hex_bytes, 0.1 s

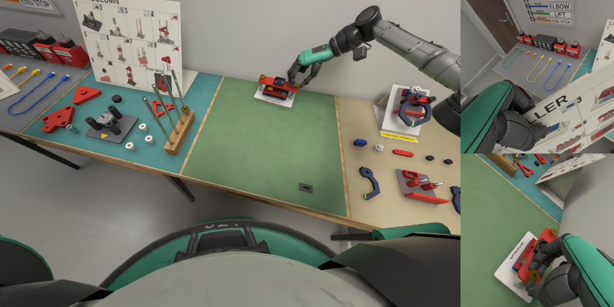R 260 377 516, -5 100 1, -97 -5 24, 15, tips 15 31 124, 24 61 125, 6 62 124, -10 40 64, -21 39 57. L -653 -10 171, 26 96 10, 67 -11 -73, 0, tips 15 -35 124, 21 -48 125, 4 -47 124, -12 -45 121, -27 -48 109. Base. Head -6 56. Camera 1312, 1 87 49, 100 -1 0

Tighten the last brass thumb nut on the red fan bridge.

8047FB7FD8017FF81CFF68008008008008008008008008007FD8007E8800800800800800800800800800FED800800800800800800800800800800800800800800800800800800800800
